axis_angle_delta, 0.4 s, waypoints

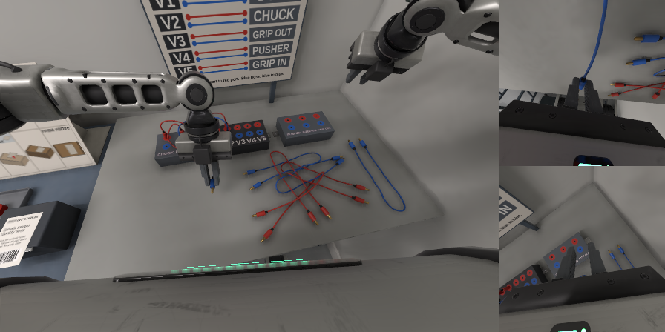R 509 -303 227, 55 -15 -82, -26 -97 0, 24. L 312 78 89, -39 1 -92, -2 -100 0, 12. Base. Head -3 57. Camera 110 -5 462, 54 -3 -84, -6 -100 0

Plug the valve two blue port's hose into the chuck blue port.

right position: 0.0 0.0 0.1
left position: 4.8 7.0 3.6; rotation: 0.02 -0.99 0.17 23.1; gripper: 0.0
base: 0.0 0.0 0.0
head: 0.1 -0.1
